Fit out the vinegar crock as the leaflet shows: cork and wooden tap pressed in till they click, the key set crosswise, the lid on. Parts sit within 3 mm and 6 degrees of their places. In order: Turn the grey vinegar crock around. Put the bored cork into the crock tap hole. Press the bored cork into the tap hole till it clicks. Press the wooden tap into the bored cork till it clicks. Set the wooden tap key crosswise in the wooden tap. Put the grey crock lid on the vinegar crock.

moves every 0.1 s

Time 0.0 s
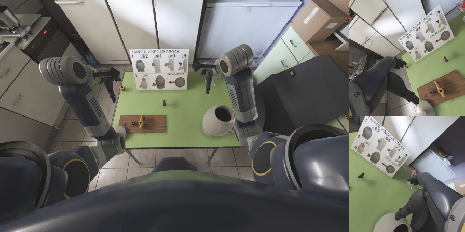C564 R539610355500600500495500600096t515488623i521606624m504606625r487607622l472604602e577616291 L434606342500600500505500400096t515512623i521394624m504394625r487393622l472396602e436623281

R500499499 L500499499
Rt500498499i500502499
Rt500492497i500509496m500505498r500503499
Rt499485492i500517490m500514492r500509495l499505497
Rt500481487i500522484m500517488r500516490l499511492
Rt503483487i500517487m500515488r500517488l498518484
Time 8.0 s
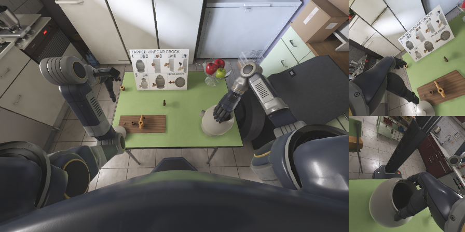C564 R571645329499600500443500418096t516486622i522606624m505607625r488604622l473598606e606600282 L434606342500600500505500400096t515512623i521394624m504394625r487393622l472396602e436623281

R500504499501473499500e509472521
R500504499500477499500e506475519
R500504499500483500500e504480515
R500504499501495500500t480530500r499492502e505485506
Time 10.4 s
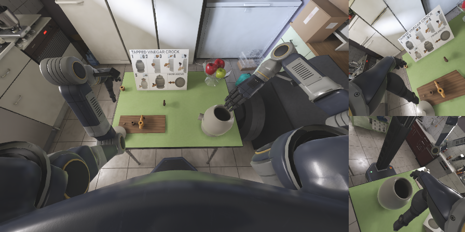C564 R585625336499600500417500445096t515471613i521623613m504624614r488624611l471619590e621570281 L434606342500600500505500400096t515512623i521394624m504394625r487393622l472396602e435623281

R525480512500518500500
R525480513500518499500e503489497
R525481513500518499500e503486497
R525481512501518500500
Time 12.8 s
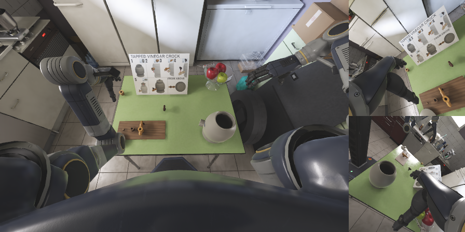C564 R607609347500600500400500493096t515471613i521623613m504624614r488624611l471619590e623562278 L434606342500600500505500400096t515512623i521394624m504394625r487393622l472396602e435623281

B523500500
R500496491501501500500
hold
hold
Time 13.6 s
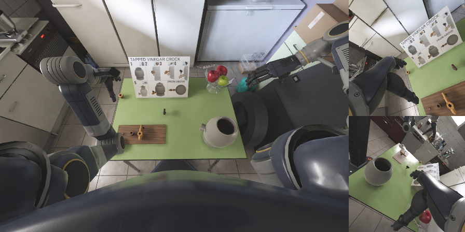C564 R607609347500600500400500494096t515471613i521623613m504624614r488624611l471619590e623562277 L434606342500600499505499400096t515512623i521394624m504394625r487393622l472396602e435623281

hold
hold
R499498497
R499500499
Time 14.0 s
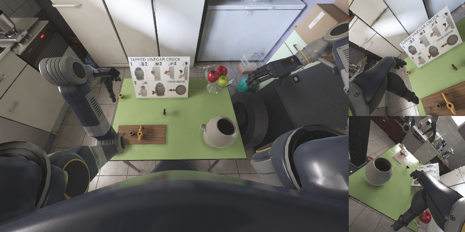C564 R607608347500600501400500494096t515471613i521623613m504624614r488624611l471619590e623562277 L434606342500600500505500400096t515512623i521394624m504394625r487393622l472396602e435623281

R498505500e499505502 L499505501e500505501
R498512500e499512502 L499513501e500512501
R499518499e499519502 L499520499e500519499
R500523498e499523502 L499524498e501523496
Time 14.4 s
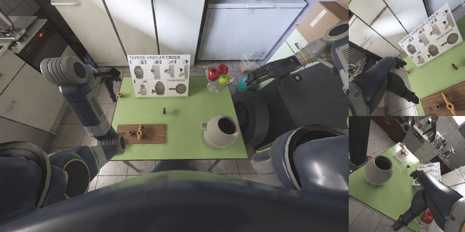C564 R607609347500600500400500494096t515471613i521623613m504624614r488624611l471619590e623562277 L434607342500600499505499400096t515512623i521394624m504394625r487393622l472396602e435623280

R499525498e499524502 L499525498e502523496
R499521499e499522502 L499521498e501521499
R499519499e499520502 L499520499e500520500
R499519499e500520502 L499520499e500520500
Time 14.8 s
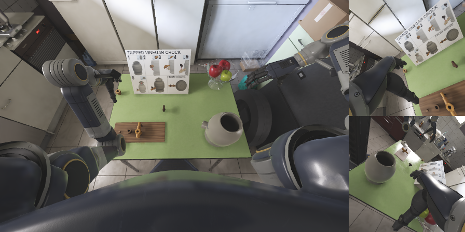C564 R607610347500600500400500494096t515471613i521623613m504624614r488624611l471619590e623563277 L434608342500600500505500400096t515512623i521394624m504394625r487393622l472396602e436623279

R499518499e500519501 L499519499e499520502
R499518499e500520502 L499519499e499520502
R499516498e500519502 L499517499e499519504
R499510498e500514502 L499511499e498514506
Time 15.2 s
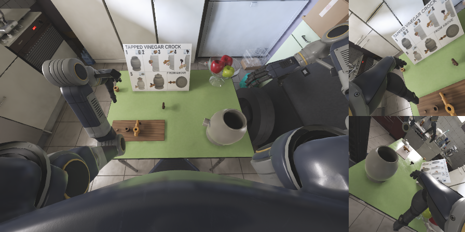C564 R607610347500600500400500494096t515471613i521623613m504624614r488624611l471619590e623562277 L434607342500600500505500400096t515512623i521394624m504394625r487393622l472396602e435623280

R499503499
hold
hold
hold
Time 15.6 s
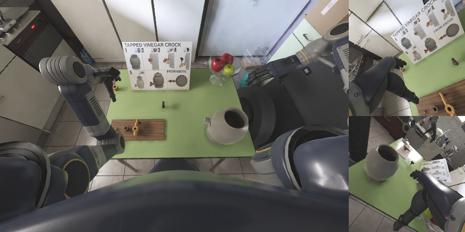C564 R607608347500600501400500494096t515471613i521623613m504624614r488624611l471619590e623562277 L434606342500600500505500400096t515512623i521394624m504394625r487393622l472396602e435622281

hold
hold
Li501500500r500505501
Lm501500500r500528499l501515506
Li502500500m502500500r501560478l505546502
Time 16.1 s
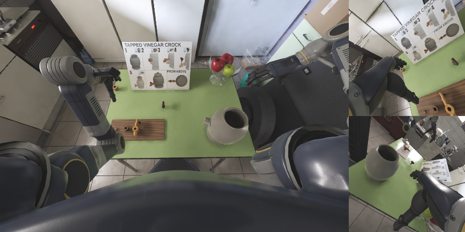C564 R607609347500600500400500494096t515471613i521623613m504624614r488624611l471619590e623562277 L434606342500600500505500400096t515512623i522395624m504394625r487402623l472399604e435623281

Lr502559452l507563478
Lr504535447l506548454
Ll504520457
Ll500502478
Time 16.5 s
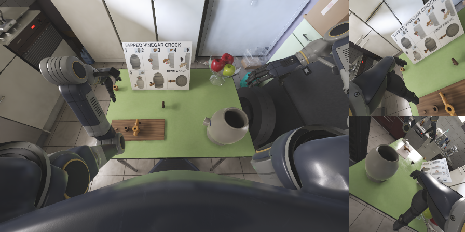C564 R607609347500600500400500494096t515471613i521623613m504624614r488624611l471619590e623562277 L434606342500600500505500400096t515512623i523394624m506394625r490460569l479462567e435623281

Lr500500498l501500496
L497503502t500498501i500503501m500501500r500500499l500499497
L491511511500500502500t500494502i500505502m500503501r500500498l501499497
L484519520500500504500t500496501m500505500r500500499
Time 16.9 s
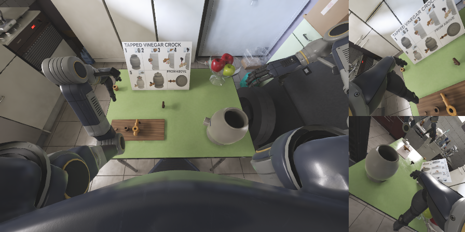C564 R607609347500600500400500494096t515471613i521623613m504624614r488624611l471619590e623562277 L433608344499600499505500400096t515510624i523397625m506395625r490460566l479461560e435623280

L479527527500500505500t500496501i500502500m501500500
L476531532500500505500t500490502i500504501m500503500r500500499l500500499
L475533534500500505500t500496500i501500499m500504500r500500501l500500501
L475532534501500506500t500497500i501504499m500510500
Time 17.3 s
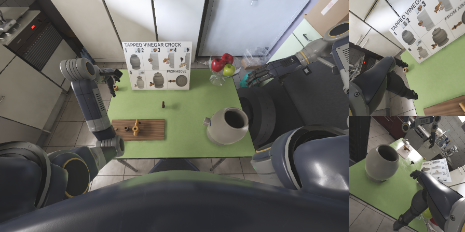C564 R607609347500600500400500494096t515471613i521623613m504624614r488624611l471619590e623562277 L423621358492600498505498400085t515502626i523404627m506399626r490460565l479461559e434624279

L475531534501500506500t500500499m500504500r500500501l500500501
L474531533501500506500t500498499i500504498m500504499
L472531533501500506500t500497500i500499499m500505500
L472531533501500506500t500495500i500503500
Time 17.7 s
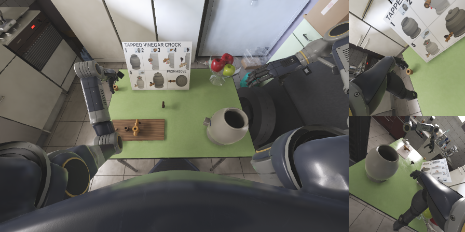C564 R607609347500600500400500494096t515471613i521623613m504624614r488624611l471619590e623562277 L412635373483599498505499400078t515500624i524408626m506406625r490460566l478461560e432622282

L472531534501500506500t500495500i500504500m500505500
L472531534501500506500t500490500i500510500m500505500
L474530533501500506500t500496500i500503500m500505500
L478526529501500505500t500496500i500504500m500505500
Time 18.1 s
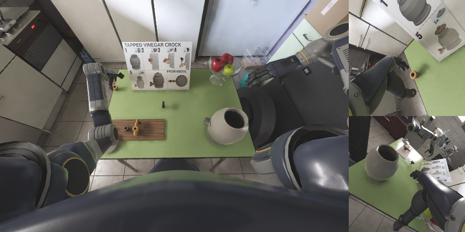C564 R607609347500600500400500494096t515471613i521623613m504624614r488624611l471619590e623562277 L400649388475597497506498400063t515492625i524415626m506412625r490460566l478461560e429616289

L484520523501500504500t500497500i500504500m500505500
L490513515502501503500i500504500m500505500
L496506507t500496500i500503500
Lt500493499i500503499m500504499r500500499l500500498
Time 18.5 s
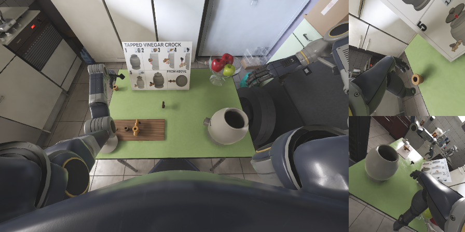C564 R607609346500600500400500494096t515471613i521623613m504624614r488624611l471619590e623562277 L395656395471596498505499400056t515489625i524418626m506418625r490460566l478461560e427612294

Lt499500500i500501500m500501500r500499500l500500499
L499499499t499500500r500499500
L499503499t500502500i500499500r500500501
L498513498500499500500
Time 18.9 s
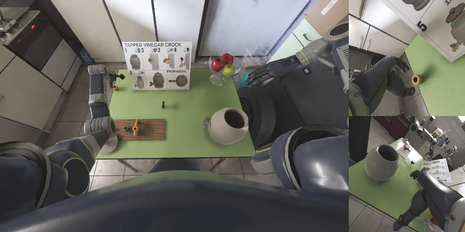C564 R607609346500600500400500494096t515471613i521623613m504624614r488624611l471619590e623562277 L395656395471596499505500400053t515487624i524419626m506419625r490459566l478461559e427612294

L498521498t500494500i500507500m500507500
L499522498t500488500i500512500m500512500
L500516498t500488500i500512500m500512500
L500508498t500489500i500505500m500505500
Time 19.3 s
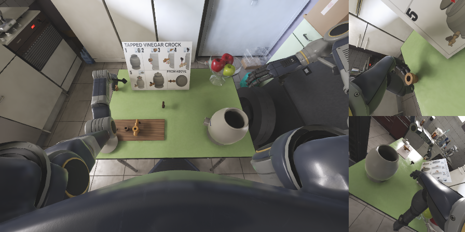C564 R607609346500600500400500494096t515471613i521623613m504624614r488624611l471619590e623562277 L395665395471596498506500400034t515478624i524429625m506429626r490460566l478461559e428612294

Lt500502500i500505500
Lt500497499i500502499m500503499r500500499
Lt501492498i499505499m500506498r500500497l501499498
Lt502485497i499505499m500507498
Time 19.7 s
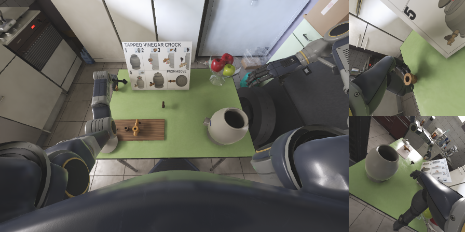C564 R607609347500600500400500494096t515471613i521623613m504624614r488624611l471619590e623562277 L395665395471596498506500400031t515478624i524432625m506431625r490460565l478461559e428612294

Li499505499r500500497l501499497
Lt501485497i499506499m500508498r500500497
L499499499i499507499r500500497l500500498
L499498499r500500497l500500498
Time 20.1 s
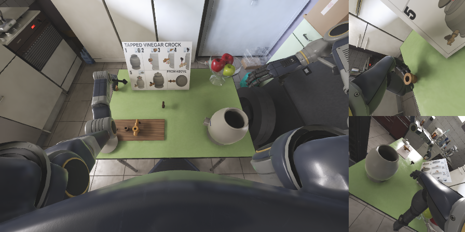C564 R607609347500600500400500494096t515471613i521623613m504624614r488624611l471619590e623562277 L395665395471596498506500400030t515477624i523432625m506431625r490460562l479460556e428612294

L499492498r500500497l500500498
L500482498
L500476499r500499497l500499498
L499476499
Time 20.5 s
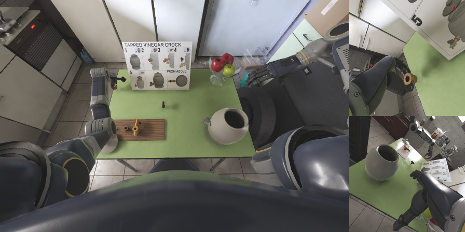C564 R607609346500600500400500494096t515471613i521623613m504624614r488624611l471619590e623562277 L395659394471596498506500400030t515477624i523432626m506431626r490460559l479460553e428612294

L499481499
L500490499r500499499l500499498
hold
hold
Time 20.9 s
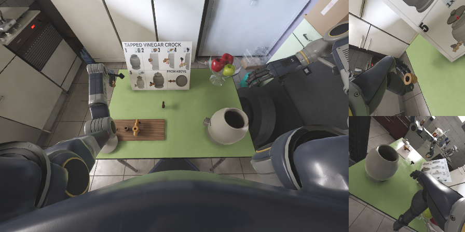C564 R607609346500600500400500494096t515471613i521623613m504624614r488624611l471619590e623562277 L395654394471596498506500400030t515477624i523432626m506431626r490458557l478458551e427612294

Lr499499499
hold
L499499498
L498499498
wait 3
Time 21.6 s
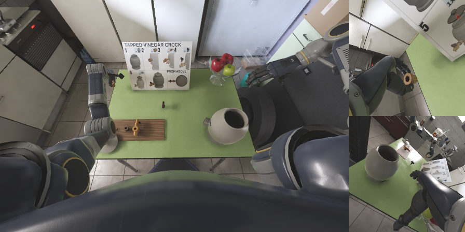C564 R607609346500600500400500494096t515471613i521623613m504624614r488624611l471619590e623562277 L394654394471596498506500400030t515477624i523432626m506431626r490458556l478458551e427612294

L512498492499501496500
L525496485498502491500
L536494481498503487500
L542492479498503484500
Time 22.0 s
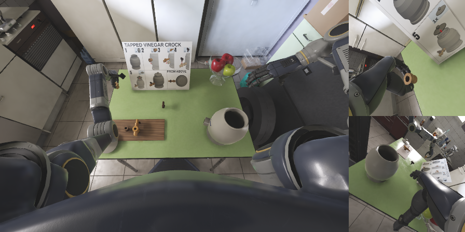C564 R607609346500600500400500494096t515471613i521623613m504624614r488624611l471619590e623562277 L405653389482598497503497400030t515477624i523432626m506431626r490458556l478458551e430616290

L545492477497504483500
L546494476497504483500
L546495475497504483500
L547494475497504483500
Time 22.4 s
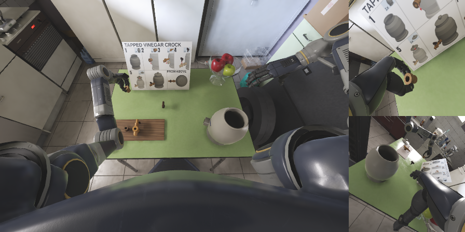C564 R607609347500600500400500494096t515471613i521623613m504624614r488624611l471619590e623562277 L425650379506600493496494400030t515477624i523432626m506431626r490458556l478458551e434621284

L547494476497503483500
L546494477497503482500
L545496478497504482500
L545498478497504483500
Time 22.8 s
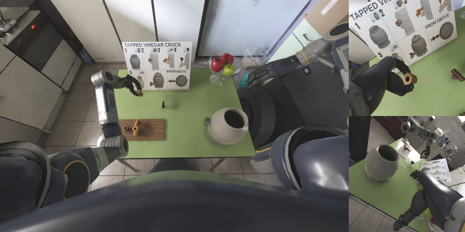C564 R607609347500600500400500494096t515471613i521623613m504624614r488624611l471619590e623562277 L447648369530595489489492401030t515477624i523432626m506431626r490458556l478458551e439625278

L546499477496504483500
L546499476497504483500
L547499476497504483500
L547500476497504483500
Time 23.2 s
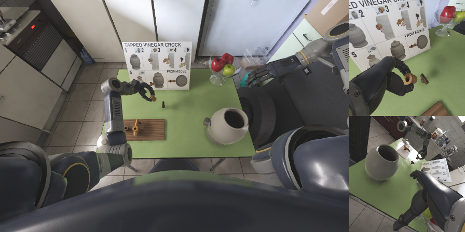C564 R607609347500600500400500494096t515471613i521623613m504624614r488624611l471619590e623562277 L468647358552583482481490402030t515477624i523432626m506431626r490458556l478458551e443628270

L547501476497504483500
L546503475497503483500
L545505474497503483500
L546506474498504483500
